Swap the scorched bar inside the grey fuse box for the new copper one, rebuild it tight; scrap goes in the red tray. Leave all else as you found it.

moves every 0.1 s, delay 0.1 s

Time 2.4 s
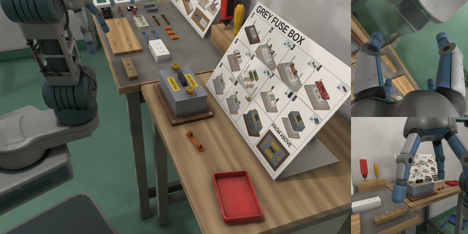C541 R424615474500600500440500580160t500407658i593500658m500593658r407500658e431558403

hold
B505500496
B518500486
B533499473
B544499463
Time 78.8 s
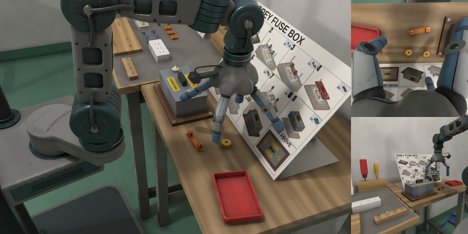C541 R530632406500600500547500588140t500421658i624500638m500580658r376500638e459557397

R489492518500508500500t500511500m500489500e491500501
R487494523500511500500t500512500m500489500
R485494526500513501500t500511500m500489500
R483493529500514501500t500511500m500489500
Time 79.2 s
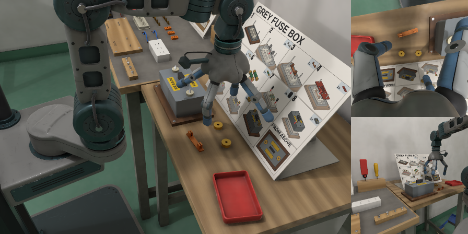C541 R526629413501600500558500581116t500434658i624500638m500569658r376500638e456556398

R481493530500514500500t500512500m500489500
R480493531500514500500t500512500m500489500
R481492532501515500500t500512500m500488500
R482492531501515501500t500512500m500488500
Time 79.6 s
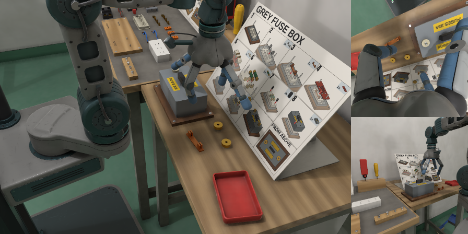C541 R518626426501600499574500567089t500448658i624500638m500556658r376500638e450557401

R481493530500514501500t500512500m500488500
R482494529500513501500t500513500m500487500
R484494527500512500500t500513500m500487500
R486495524501511500500t500513500m500487500
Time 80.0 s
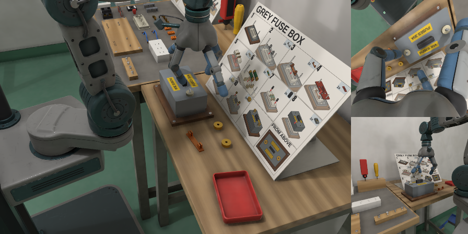C541 R509623440501600499587500548056t500465658i624500638m500540658r376500638e446557404

R486497522501511501500t500506500m500487500
R488501520500510501500t500502499m500497499
R490505517500508501500t500511496i499500501m500484494r503500503
R493509514500505500500t500502500i500500499m500496500r500500501
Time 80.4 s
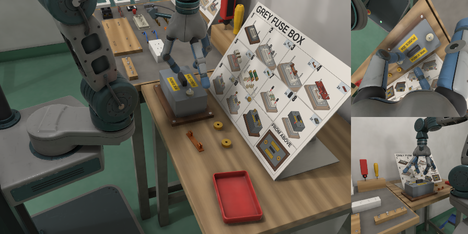C541 R504623449500600499594500535037t500473657i624500638m500529657r376500638e445558407

R495513509500503500500t500510496i499500501m500483493r503500503
R497517505501502500500t500518490i496500504m500471484r506500505
R499520502t500497501i501500499m500504502r499500499
R500519500m500512506
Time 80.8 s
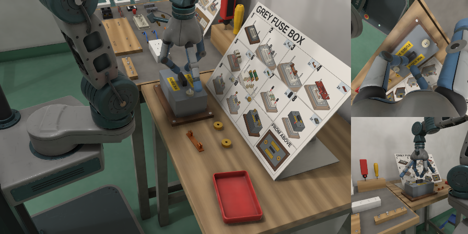C541 R503630451500600500595500532000t500488650i622500640m500507648r380500642e445558408

R500515500500500500500
R500509499
Rt500498501
R500501500
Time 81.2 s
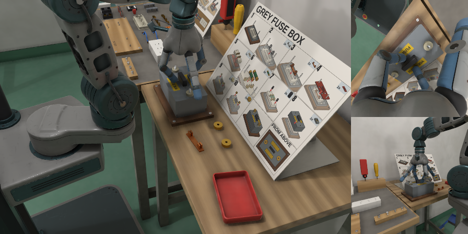C541 R503635451500600500595500532032t500474657i624500638m500526657r376500638e446558408

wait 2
Rt500506500m500494500
R500501500t500512500m500488500
Rt500512500m500488500
Rt500502499m500497499
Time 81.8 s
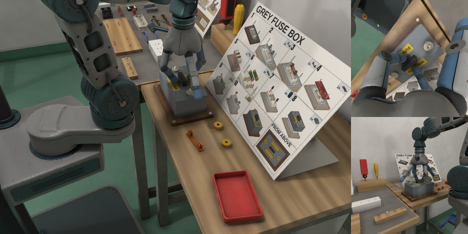C541 R503635451500600500595500532024t500479658i624500638m500522658r376500638e446558408

Rt500507496i498500502m500490495r503500503
Rt500511494i495500505m500484491r507500506
Rt500516493i493500506m500478488
Ri493500506r507500505
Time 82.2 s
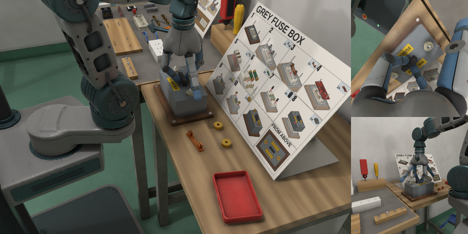C541 R503635451500600500595500532010t500486656i623500640m500514656r378500640e446558408

R500500500t500513493i493500506r507500505
R500495500i493500505r507500505
R500487500i493500505r507500505
R500475500r507500505
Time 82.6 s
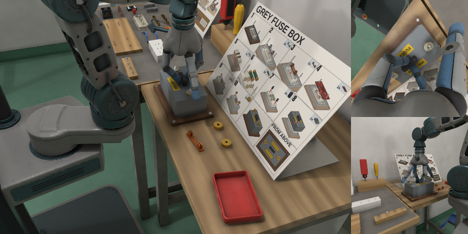C541 R503634451500600500595500532008t500487656i614500646m500514656r387500647e446558408

R501462501i494500504r507500504
R500455502i494500504r507500504e502499499
R499455503500498500500
R496463509500491500500r506500503
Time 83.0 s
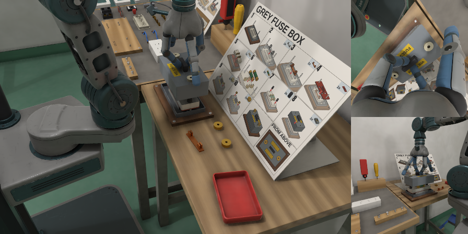C541 R503618452500600500595500532008t500487656i607500652m500514656r396500653e446558407

R493474520500480500500
R488489533499467501500r505500502
R484502542499457501500
R481510549500450500500
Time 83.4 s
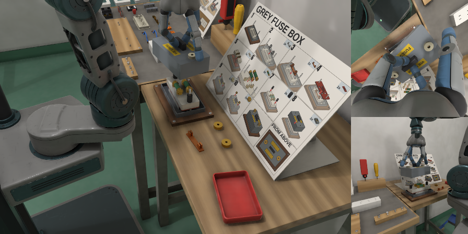C541 R499609462500600499578501563008t500487656i605500653m500514656r401500655e450557412

R480513551501448500500
R480516550501448500500
R481520550501449500500
R483525544500455500500
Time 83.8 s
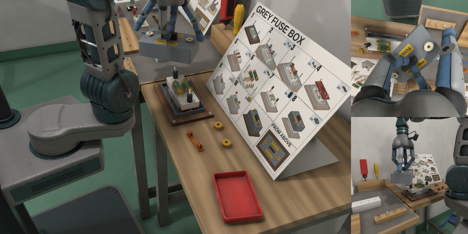C541 R490615483500600500513500599008t500487656i605500653m500514656r403500656e455556422

R487531534500465499500
R492536521501478499500
R496537509501490500500
R499534501
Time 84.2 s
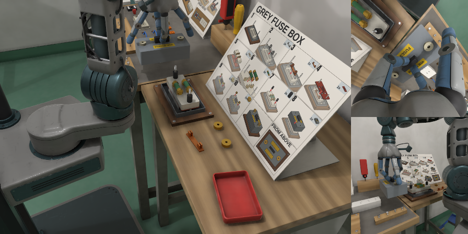C541 R486627495500600499470501595008t500487656i605500653m500514656r403500656e457556429

R500529499501500500500
R500522499
R500516499
R501509499
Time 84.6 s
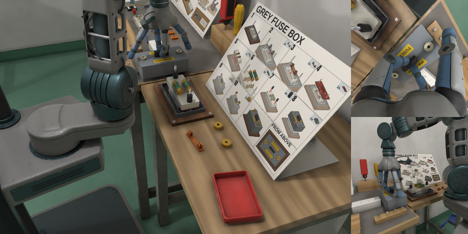C541 R485641495500600500467500595008t500487656i605500653m500514656r403500656e459557431

R501503499
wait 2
Rt500506497m500489494
R500500500t500499500m500499500
Rt500498500m500502500
R500500500t500496500m500504500
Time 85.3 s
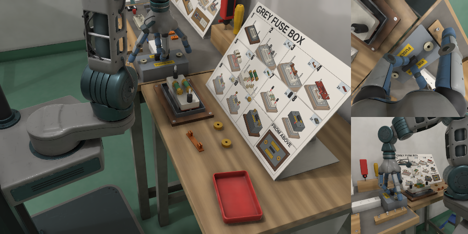C541 R485642495500600500468500595011t500485657i605500653m500515657r403500656e459557431

Rt500490500i505500496m500510500r492500496
Rt500489500i510500493m500512500r486500492
Rt500492501i514500490m500508501r481500488
Ri513500490r483500489
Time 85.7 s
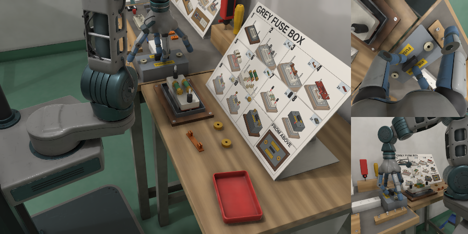C541 R485642495500600500468500595030t500476656i610500649m500524657r394500651e459557431

R500495500t500489501i510500492m500511501r487500491
R501487500t500482500i506500494m500518500r491500493
R501479499500502500500t500484500
R501473496500504500500i502500498r497500497
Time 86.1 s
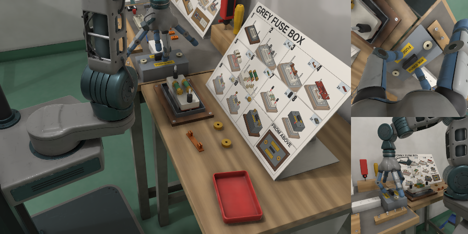C541 R486638495500600500468500595056t500462657i622500640m500537658r378500640e458557431

R504473488500512500500
R509478476500524500500i501500499
R514487464500537500500
R517494455500546500500
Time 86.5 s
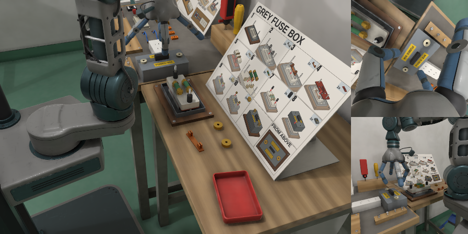C541 R489628486501600501501499600069t500456657i624500638m500544657r376500638e455556422

R519498451499550501500e491501470
R519499450499551501500
R519500451499550500500
R518500455500547500500
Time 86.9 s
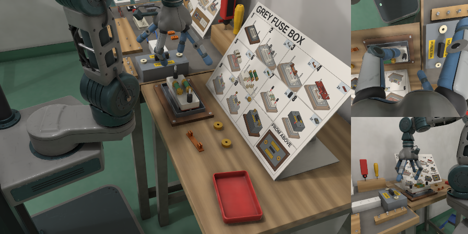C541 R497627465500600500568500573069t500456657i624500638m500544657r376500638e450557410

R515505461500540500500
R512513469499531500500
R508521481499520500500
R504527492500509500500
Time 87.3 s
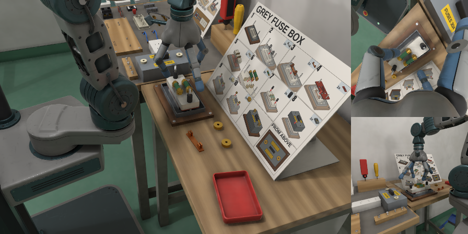C541 R502632452500600500594500534069t500456657i624500638m500544657r376500638e447557407

R501528497
R499526499
R499522500
R500516500
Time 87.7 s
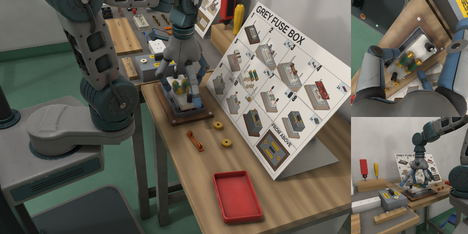C541 R503644451500600500595500532069t500456657i624500638m500544657r376500638e449557408

R500509500
hold
hold
R500500500
hold
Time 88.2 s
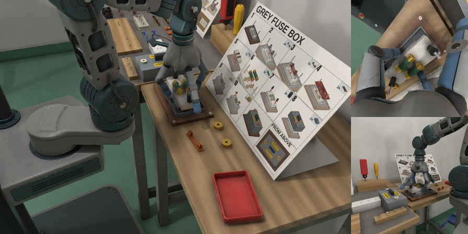C541 R503646451500600500595500532069t500456657i624500638m500544657r376500638e449557408

Rt500506500m500494500
Rt500512500m500488500
R500501500t500512500m500488500
Rt500501500m500499500
Rt500504498i498500502m500493497r502500502
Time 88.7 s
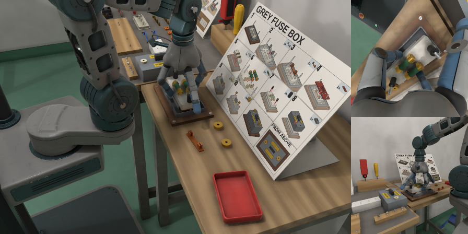C541 R502646451500600500595500532053t500465658i624500638m500537658r376500638e449557408

Rt500511495i494500505m500482493r505500504
Rt500518492i493500506m500473488r507500506
Rt500517493i493500506m500475489r507500505
Rt500517494i493500505m500474489r507500505
Ri493500505r507500505
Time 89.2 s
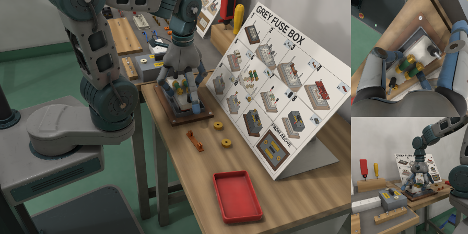C541 R503646451500600500595500532050t500466656i617500644m500535657r383500644e449557408

R500496500i493500505r507500505
R500489500i493500505r507500505
R500482501i493500505r507500504
R500479500i493500504r507500504
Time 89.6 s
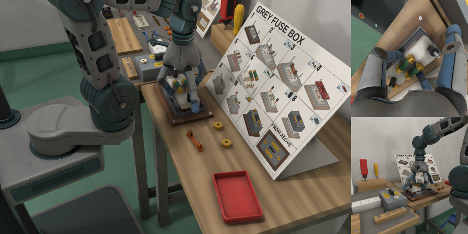C541 R503644451500600500595500532050t500466656i609500650m500535657r391500649e448557408

R501478500i496500502r507500504
R500478500
R500478500i497500501r505500503
R500479500i496500502r505500503
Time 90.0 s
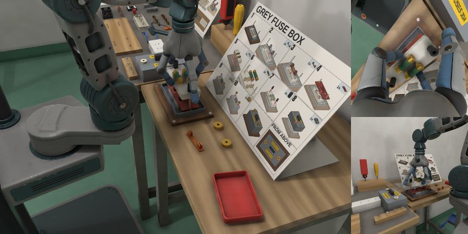C541 R503635451500600500595500532050t500466656i604500653m500535657r398500653e446558407

R500479500
R500479501499501500500i495500502
R502480506499502500500
R506482513500504500500
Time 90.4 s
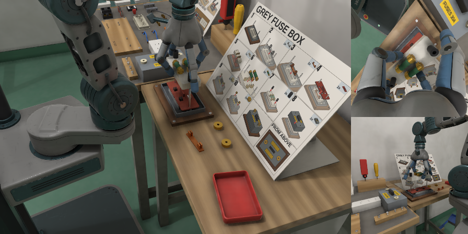C541 R503627451500600500595500532050t500466656i600500655m500535657r402500656e446558407

R510490523500506500500
R514502534500509500500
R517511543500512500500
R519516547500513500500
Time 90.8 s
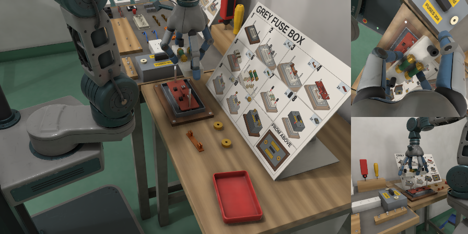C541 R507623460500600500597500523050t500466656i597500656m500535657r402500656e451557414

R520517547500513500500
R520517548500513499500
R520517548501513499500
R519517548501513499500
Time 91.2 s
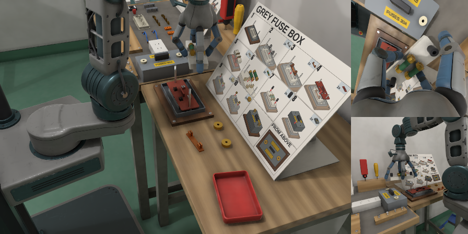C541 R516631483499600499600501502050t500466656i597500656m500535657r403500656e465558436

R519518546501513499500
R518521542501512499500
R514524533501509499500
R509526521501505499500
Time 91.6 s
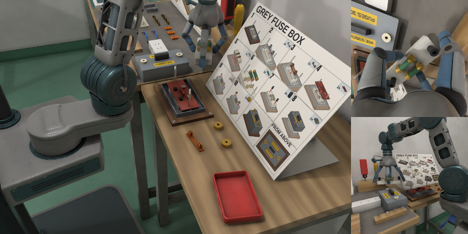C541 R523639499499600499599501486050t500466656i597500656m500535657r403500656e473562449

R504526511501503499500
R502524503
R501520500e506504500
R500515499
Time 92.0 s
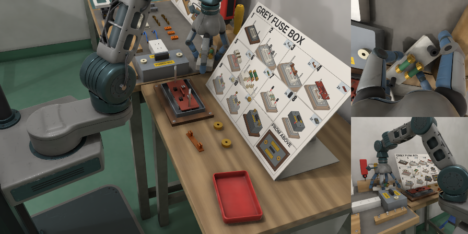C541 R525651506499600500598500480050t500466656i597500656m500535657r403500656e477566455

R500508499
R500503500
hold
hold
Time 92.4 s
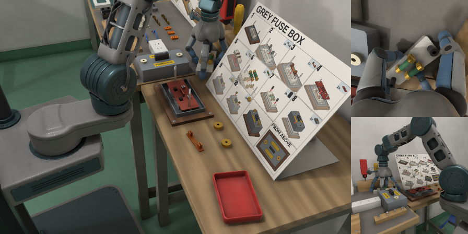C541 R525654505500600500598500480051t500465657i597500656m500536657r403500656e478567455

Rt500508497m500486495
R500499499t500501500m500501500
Rt500498500m500502500
Rt500496500m500504500
R500499500t500493500i508500496m500506500r492500496
R500497500t500492500i514500492m500507500r485500491
R500492500t500495501i519500489m500505501r482500488
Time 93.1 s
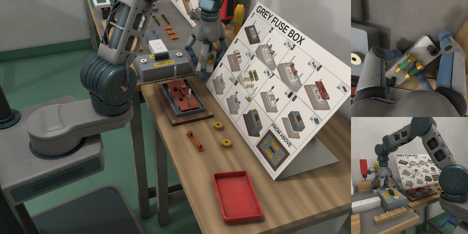C541 R525654505500600500598500480064t500459657i602500653m500541657r397500653e478567455

R500486500i516500490r483500488
R500481500i511500492r487500490
R499478500i510500492r491500493
R499480500
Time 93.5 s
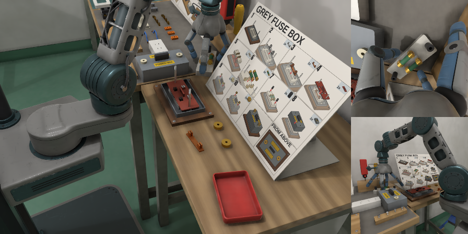C541 R525646505500600500598500480069t500456658i619500642m500544658r379500641e476565454

R500485500r497500497
R500492500
hold
Rr499500500
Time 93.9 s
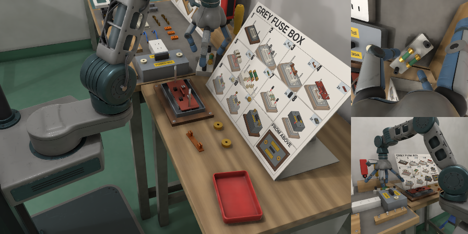C541 R525642505500600500598500480069t500456658i624500638m500544658r377500638e476565453

Rr500500501
Rr499500500
R499499496500499500500t500512500m500487500
R496496490500497500500
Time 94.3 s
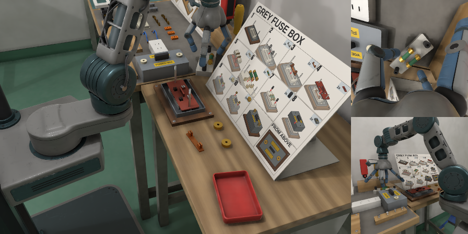C541 R525642505500600500598500481065t500458658i624500638m500542658r376500638e476565453

R491490479500494500500t500513500m500487500
R486486468500491500500t500513500m500487500
R483482458500489500500t500513500m500487500
R480478451499487500500t500504499m500493498r501500501
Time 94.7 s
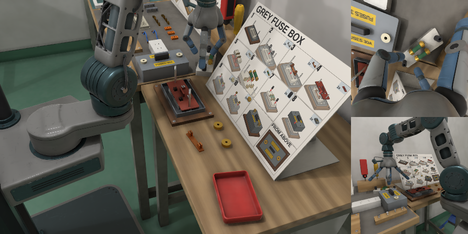C541 R521638495500600500600500490035t500474658i624500638m500528658r375500638e471561446

R478476446499485501500t500515493i498500502m500476489r503500503
R477476444499484501500t500506497i499500500m500491496r501500501
R478477446499485501500t500517492i498500502m500476487r503500502
R479478451499487501500t500521487i495500504m500471478r505500504
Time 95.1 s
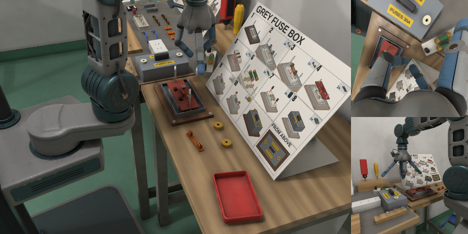C541 R511627470501600501599499515003t500487653i623500639m500509651r377500639e456556421

R481483457499489501500t500498502i501500499m500502502r500500499
R485490463499490501500t500505497i499500501m500491495r503500502e483502470
R488502471499492501500t500494504i503500498m500507505r497500498
R492517480499494501500t500492505i502500498m500513508
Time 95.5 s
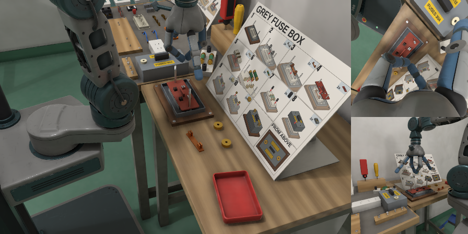C541 R504622456501600500596499528000t500490652i622500640m500505650r380500641e449557410

R495530489m500514508r496500497
R499538495i502500498m500510505
R500538498i501500499
R500534500
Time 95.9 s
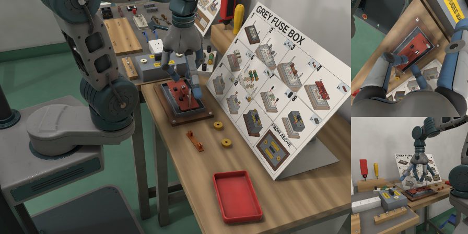C541 R503636451500600500595500532017t500482658i624500639m500518657r376500639e447557407

R500526500
R500517500
R500509500
R499504500
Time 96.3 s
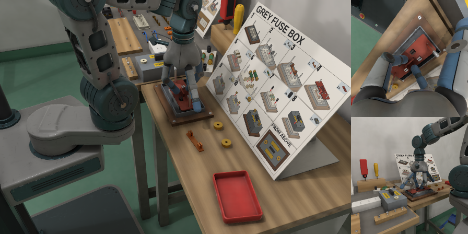C541 R503646451500600500595500531018t500482658i624500638m500519658r376500638e449557409

R500501500
hold
hold
R500500500t500506500m500495500
R500501500
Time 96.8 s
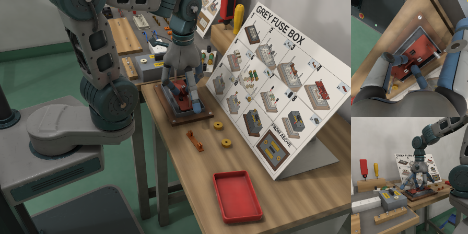C541 R503646451500600500595500531018t500482658i624500638m500519658r376500638e449557409

Rt500506500m500495500
Rt500506500m500495500
Rt500506500m500495500
Rt500506500m500495500
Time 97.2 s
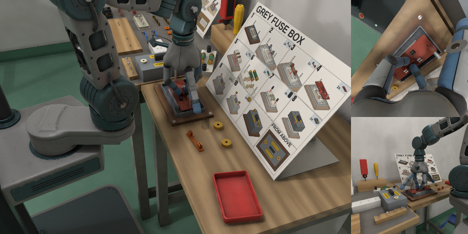C541 R503646451500600500595500531003t500490658i624500638m500512658r376500638e449557409

Rt500501499m500494500
Rt500503498m500497498
Rt500506496i497500502m500492495r501500501
Rt500511495i494500506m500489493r505500504
Rt500511495i493500506m500488493r507500506
